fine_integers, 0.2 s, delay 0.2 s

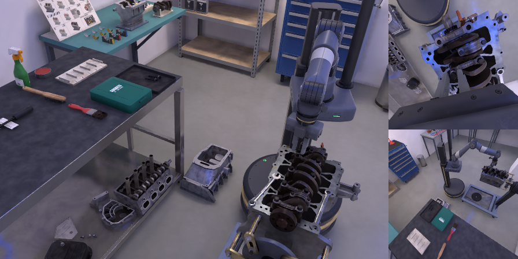R 650 -148 1032, 0 0 -100, 46 89 0, 22. Base. Camera 1714 -376 1864, -80 -10 -60, -14 99 2
64961,-14817,103190,7461,30502,-61,2181,0,0,0

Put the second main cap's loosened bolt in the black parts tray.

64985,-14816,103179,7402,30517,-57,0,0,0,0
